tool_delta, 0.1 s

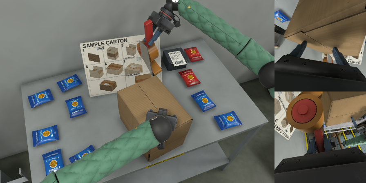R 61 730 834, -55 69 -47, 61 -5 -79, 22. L 117 862 532, 17 70 69, -97 0 25, 88. Base. Camera 1110, 1 80 60, 100 -2 0

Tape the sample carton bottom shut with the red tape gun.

R476480527501491511478 L504501504499501501500 B500500500
